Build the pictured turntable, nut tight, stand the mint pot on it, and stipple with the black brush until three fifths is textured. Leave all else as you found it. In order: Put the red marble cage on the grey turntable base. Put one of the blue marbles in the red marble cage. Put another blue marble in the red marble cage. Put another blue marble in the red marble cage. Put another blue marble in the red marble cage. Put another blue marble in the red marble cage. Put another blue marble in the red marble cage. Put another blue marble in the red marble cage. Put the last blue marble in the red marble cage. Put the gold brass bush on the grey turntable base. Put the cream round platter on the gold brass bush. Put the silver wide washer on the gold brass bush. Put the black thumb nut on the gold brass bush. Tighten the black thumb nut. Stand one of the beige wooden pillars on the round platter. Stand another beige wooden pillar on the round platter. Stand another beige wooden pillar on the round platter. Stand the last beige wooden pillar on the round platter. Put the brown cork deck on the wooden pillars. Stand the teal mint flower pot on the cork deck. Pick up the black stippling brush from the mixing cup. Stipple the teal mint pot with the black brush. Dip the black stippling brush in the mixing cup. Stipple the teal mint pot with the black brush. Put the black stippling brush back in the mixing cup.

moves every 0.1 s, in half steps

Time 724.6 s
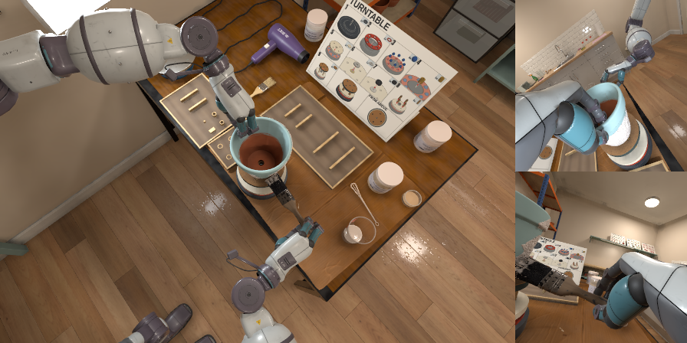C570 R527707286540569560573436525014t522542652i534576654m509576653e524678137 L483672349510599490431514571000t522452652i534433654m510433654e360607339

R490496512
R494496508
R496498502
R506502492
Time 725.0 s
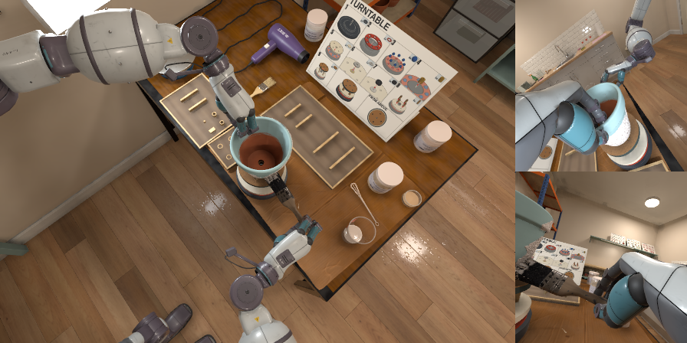C570 R527707287540569560573436525009t522545651i533575654m509575652e523679139 L483672349509599490431514571000t522452652i533433653m510433653e360607339

R514506482t503517495i498492498m499490497e510490480 Lt501476491i498511496m498513494
R514506484
Ri499491497
R500500498t503518494i499490497m500490496
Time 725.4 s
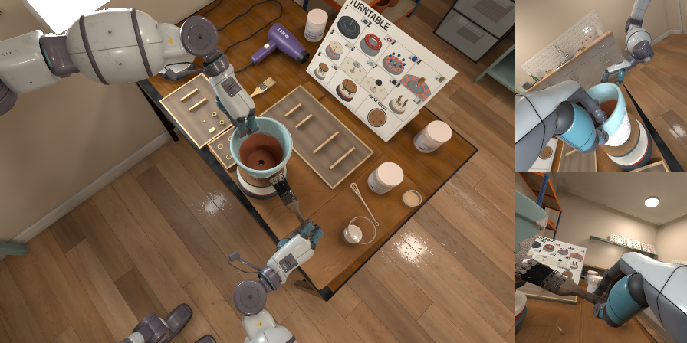C570 R529707285540569560573436525009t522545652i533575654m508574653e524677136 L483672349510599490431514571000t522452652i534433654m510433654e360607339

hold
hold
R514496486496498504500
R527492469492498508500
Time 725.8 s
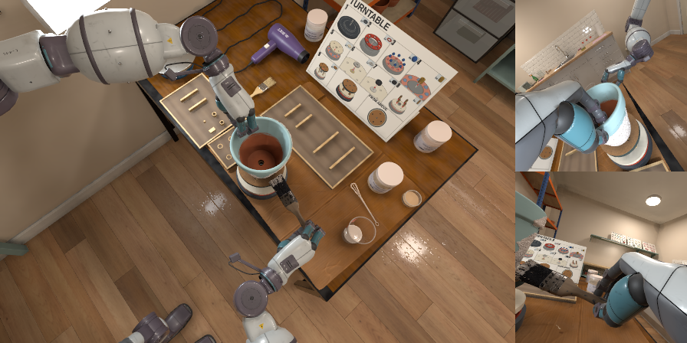C570 R529707284539570559573437526009t523545652i533574654m509573653e525677135 L483672349510599490431514571000t522452652i534433654m510433654e360607339

R543486451488496510500t502517494i499492497m499492496e537452447
R547488441482494514500m499492497
R556494433478492517500t501516495e548426431
R556506429474490521500i499493498
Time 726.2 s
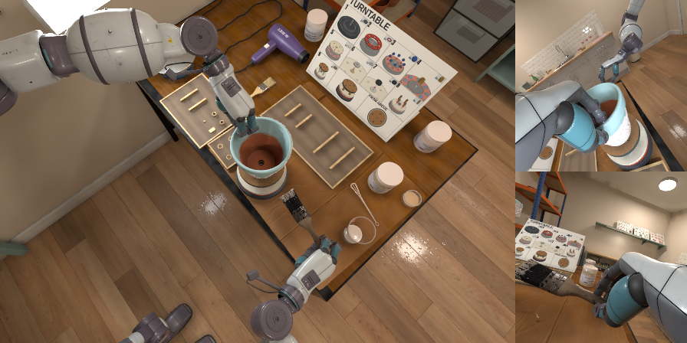C570 R538706272531580552577447536009t522545652i534574654m509574653e532666124 L483672349510599490431514571000t522452652i534433654m510433654e360606339

R556516429475490523500t501515495
R552524431473490525500e537424441
R550532435473490523500
R553532441473490523500
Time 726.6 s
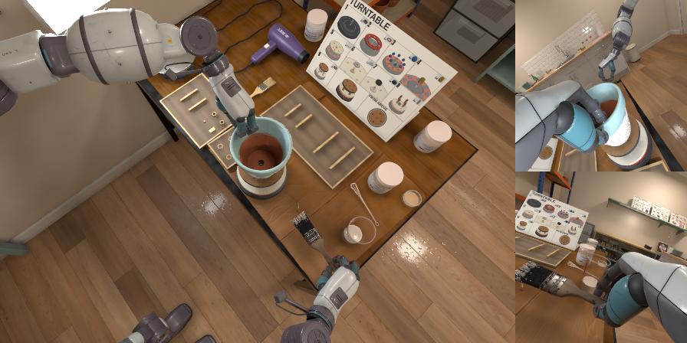C570 R549712256513593536581469550009t522544652i534574654m509573653e540651111 L483672349510599490431514571000t522452652i534433654m510433654e360607339

R553534443473490525500e525434469
R553532443473490525500
R553536443473490523500
R551538449474490521500
